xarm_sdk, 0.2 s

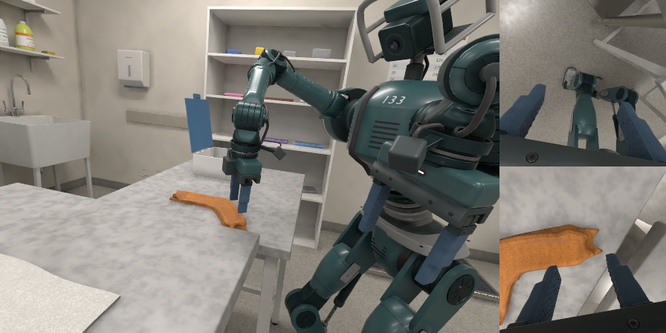R 443 -3 937, 2 -11 -99, -18 98 -11, 52. L 303 330 1017, 4 -17 -98, 17 -97 18, 80. Base. Camera 558 571 1177, -22 -94 -25, -97 21 9
right.set_servo_cartesian([443.4, -3.3, 936.8, -173.6, -0.1, -169.4])
right.set_gripper_position(400)
left.set_servo_cartesian([303.3, 329.7, 1016.7, 169.7, -0.6, 10.2])
left.set_gripper_position(621)
base.move(0.0, 0.0, 0.0)

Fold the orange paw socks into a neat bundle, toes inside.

right.set_servo_cartesian([443.1, -5.3, 927.8, -173.6, -0.1, -169.4])
left.set_servo_cartesian([303.3, 329.7, 1016.6, 169.7, -0.6, 10.2])
base.move(-0.1, 0.0, 0.0)
